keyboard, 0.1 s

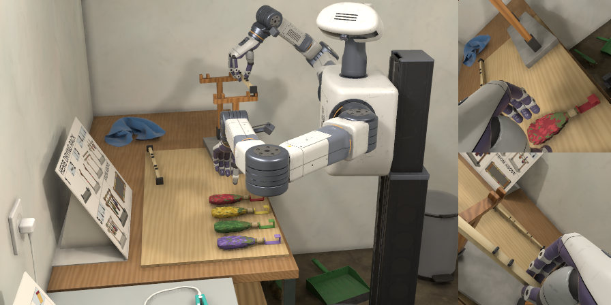R 33 526 2055, -1 100 4, -95 0 -30, 7, tips 15 32 125, 21 55 126, 4 54 126, -12 53 121, -28 50 109. L -1 719 1642, -1 100 -2, 17 -2 -99, 47, tips 15 -16 124, 21 -78 125, 4 -78 125, -12 -78 122, -28 -81 109. Base. Camera 827, -1 37 93, 100 2 0

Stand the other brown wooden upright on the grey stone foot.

R> a1 f4 x7
